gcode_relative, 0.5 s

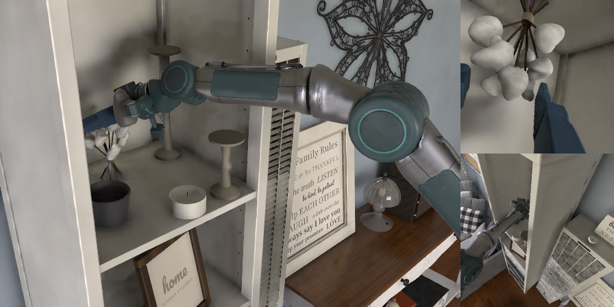R 856 -367 1552, 85 -23 -47, 29 95 7, 86. Camera 536 571 1960, 2 -90 -44, -100 -4 3

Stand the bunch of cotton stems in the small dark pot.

G91 G1 X0.0 Y0.0 Z0.0 A0.0 B0.0 C0.0 S50.0
